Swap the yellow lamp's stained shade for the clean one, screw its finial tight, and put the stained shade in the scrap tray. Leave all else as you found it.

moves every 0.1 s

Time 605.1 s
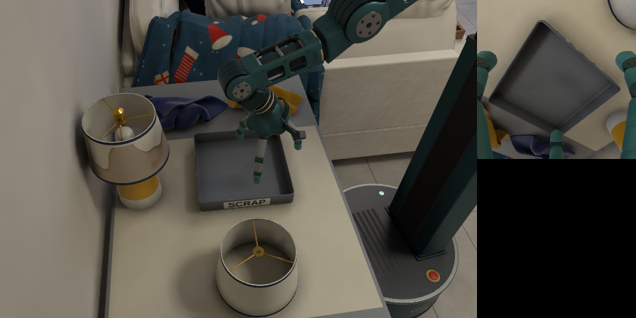C549 R515690421500600500403500474148t500416653i573542653m427542653e556607435

hold
R499500504500497500500t500506500i495497500m505497500
R497500511500492500500t500512500i490494500m510494500
R494500521500484500500i490494500m510494500
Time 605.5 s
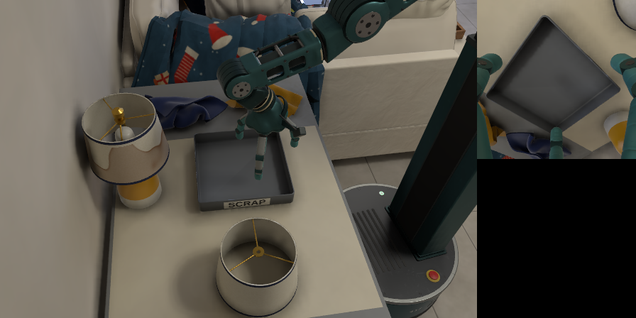C549 R515690424500600500406500467135t500424653i566538653m434538653e556607436

R490499529500475500500t500509500i491495500m509495500
R485495530500468500500t500506500i491495500m509495500
R479489526500464500500t500505500i491495500m509495500
R473479516501462500500t500505500i491495500m509495500
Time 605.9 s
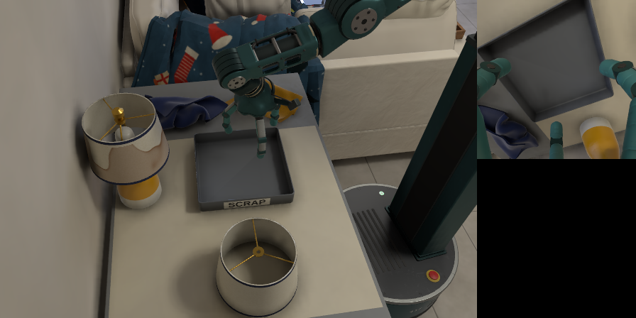C549 R508687435501600499430500429113t500433653i555532653m445532653e556607439

R470471505501461500500t500507500i491495500m509495500
R468461494501462501500t500508500i490495500m509495500
R469454489500465501500t500508500i490494500m510494500
R474449490500472501500t500508500i490494500m510494500
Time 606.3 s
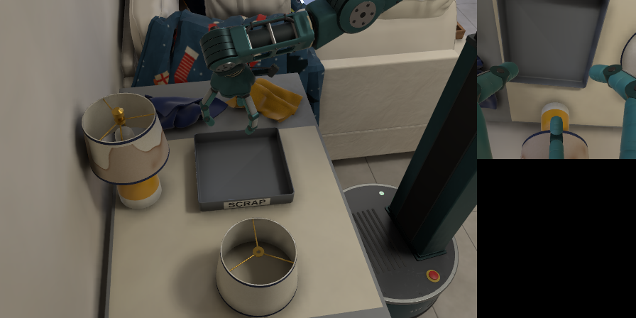C549 R495670433500600499475500403091t500442653i544526653m455526653e553602436

R481450495501480500500t500508500i490494500m510494500
R489461503501488500500t500508500i490494500m510494500
R497476509500494500500t500508500i489494500m511494500
R502490510t500511500i489494500m511494500
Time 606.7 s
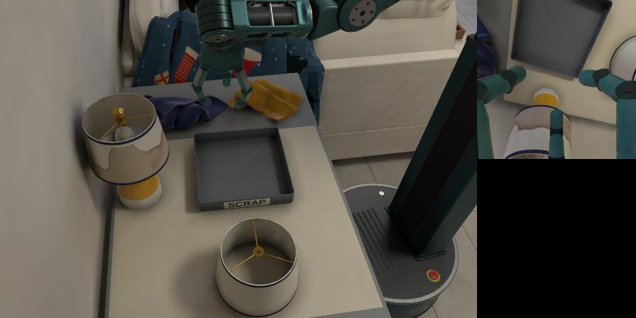C549 R491657435500600500490500401066t500451653i532519653m467519653e552601436

Rt500512500i489494500m511494500
Rt500512500i489493500m511493500
Rt500513500i489493500m511493500
Rt500513499i490494499m510494499
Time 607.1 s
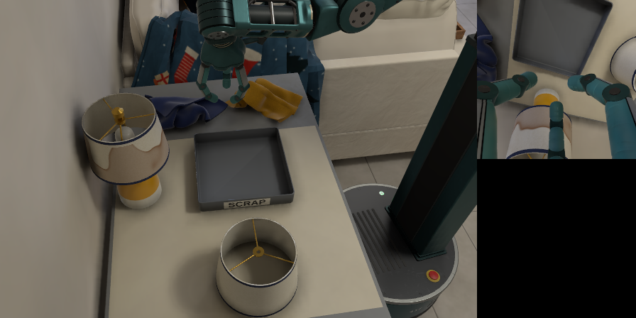C549 R492656436500600500490500401036t500467653i520511653m480512653e553602436

R500500500t500513499i494497499m506497499
Rt500513500i496498500m504498500
Rt500502500i497498499m503498499
Rt500508496i486492493m514492493
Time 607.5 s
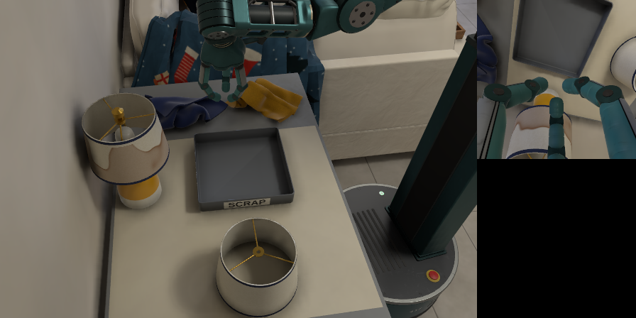C549 R492656436500600500490500401020t500478652i514508652m485508652e553602436

R500499500t500503500i499500500m501500500
R500494500t500508498i493496497m507496497e500494500
R500486500t500514494i486492490m514492490e500486500
R500480500t500499501i505503502m495503502e500480500
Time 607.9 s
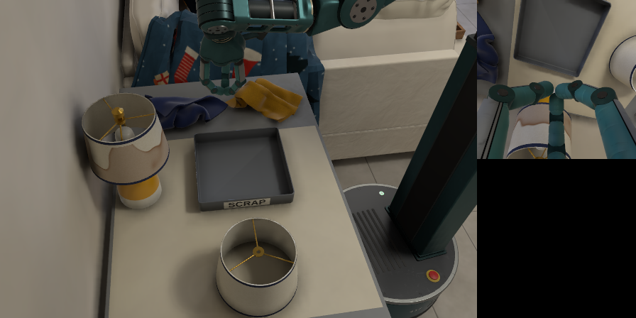C549 R491652436500600500490500401000t500490648i506503648m494503648e553600436

R500480500t500496503e500480500
R500486500e500485500
hold
Rm499501501
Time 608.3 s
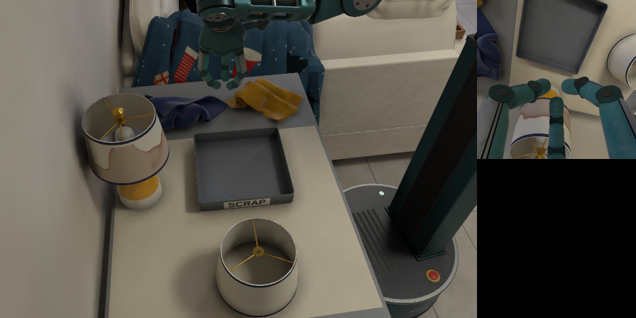C549 R492648436500600500490500401017t500483653i514508652m485508652e553594436

hold
hold
hold
B502500500
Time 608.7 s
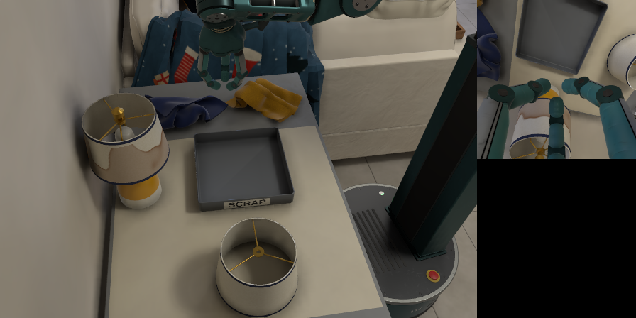C549 R491648436500600500490500401018t500483653i515508652m485508653e553594436

B510500500
R500500500 B523500500
B537500500
B549500500
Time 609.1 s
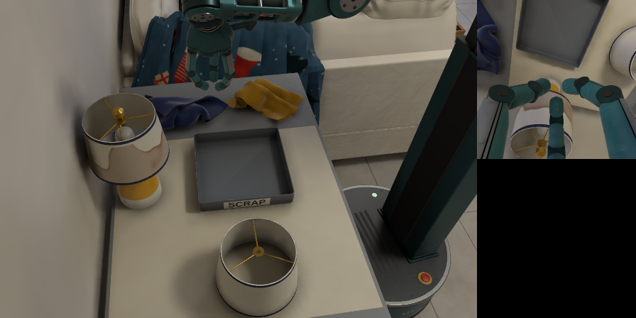C549 R483647433500600500490500401017t500483653i515508652m485508653e545594434

B557500500
B564500500
B566500501
B566500501
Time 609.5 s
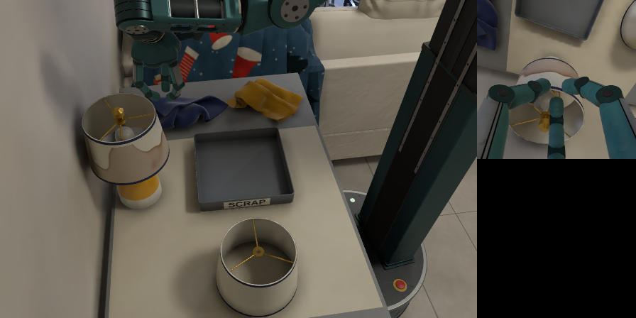C549 R456648426500600500490500401017t500483653i515508652m485508653e521594428

B561500501
B554500500
B543500500
B531500500
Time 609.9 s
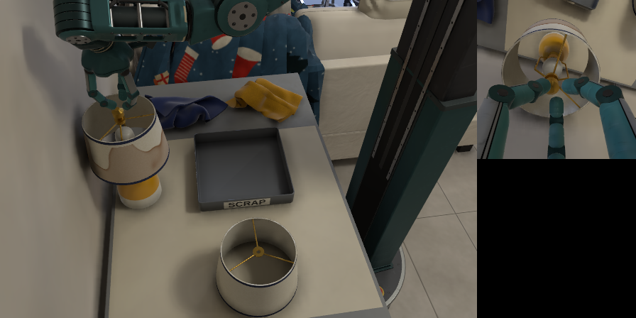C549 R435648420501600500490500401017t500483653i515508652m485508653e499594422

B517500500
hold
hold
hold
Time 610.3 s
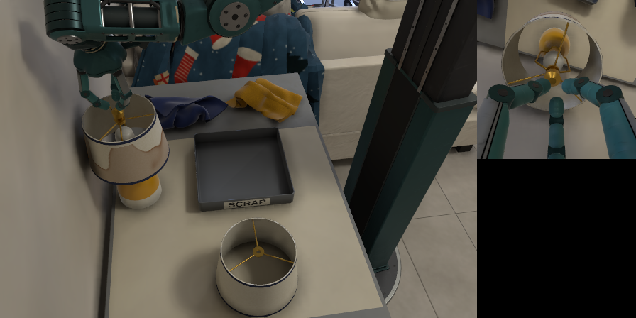C549 R434647420500600500490500401017t500483653i515508652m485508653e495594421

hold
hold
hold
hold
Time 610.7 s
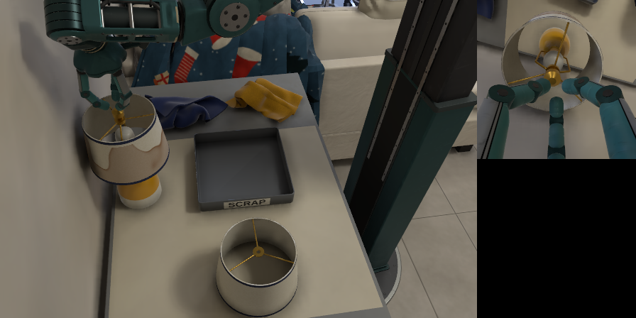C549 R433648420500600500490500401017t500483653i515508652m485508653e495594421

hold
hold
R501503503500504500500
R500508505500508500500
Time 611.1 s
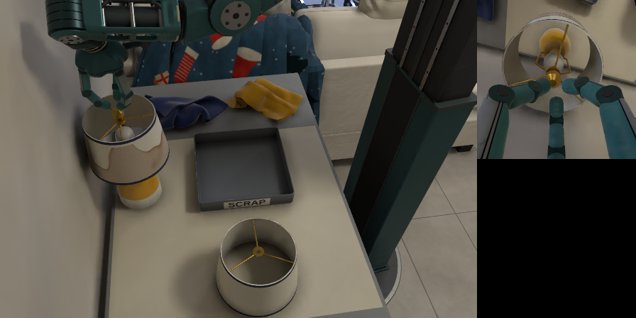C549 R434648420500600500486500401017t500483653i515508652m485508653e495594421

R499511504500511500500
R499510502500510500500
R500505501500506500500
hold
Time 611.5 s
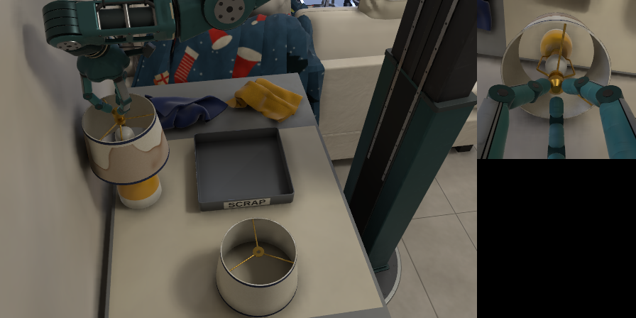C549 R434652421500600500475500403017t500483653i515508652m485508653e493591421

R500500500500501500500
R500500500
hold
hold
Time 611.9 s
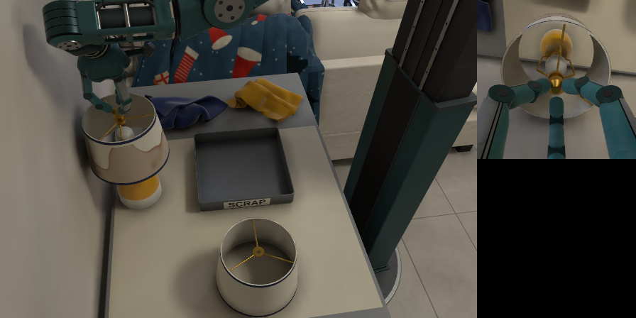C549 R434652421500600500475500403017t500483653i515508652m485508653e493591422

R499508500500499500500
R499515500500496500500
R499513499500481501500
R500509499500464500500
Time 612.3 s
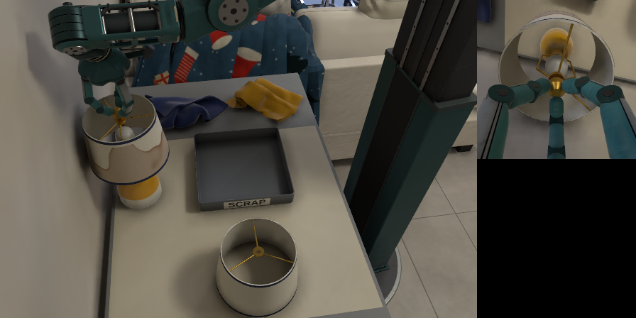C549 R433654421499600500491500400018t500482653i515509652m486508652e494592421

R500508499500452500500t500501500
R499509499500445499500
R500508499500440499500
R501508500500438499500
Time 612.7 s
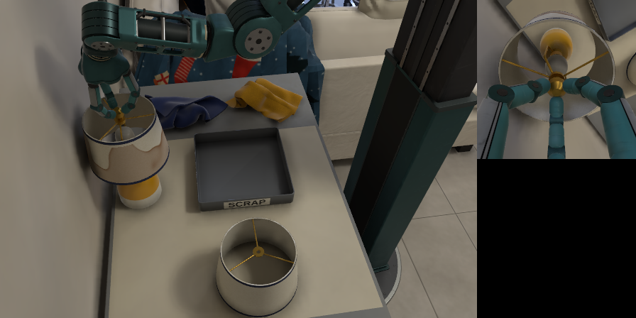C549 R433654421500600500564500423018t500482653i515509652m486508652e505608424

R501508500500438500500t500502500i499499501m499501501
R501508500500438500500
R501505500500449500500
R501498500500471500500t500502499i498499500
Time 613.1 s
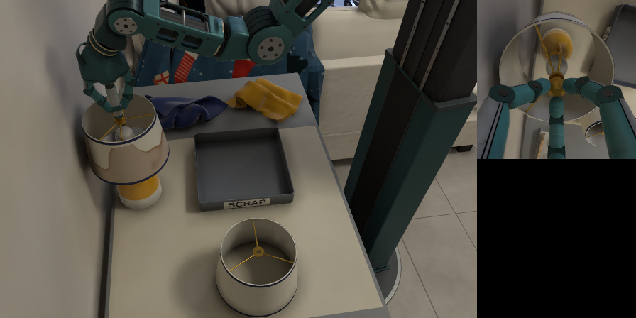C549 R434654421500600500599500488018t500482653i515509653m485508653e512616430

R501495500500501500500
R501496500500532500500
R501497499500552500500i500500499
R500499499500560500500t500499501i501500500
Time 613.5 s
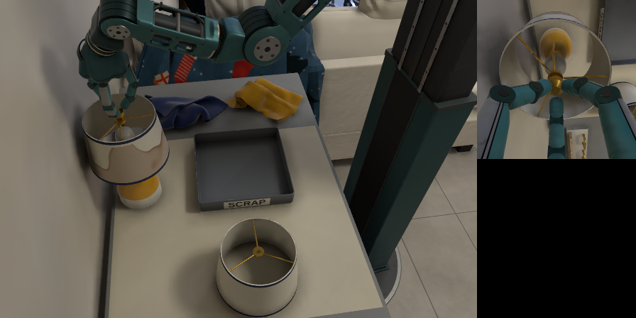C549 R434652421500600500583499444016t500484652i514508652m485509653e510615428

R499499499500561500500
R499500500501561500500t500499500
R499500500501561500500
R499499501501558500500
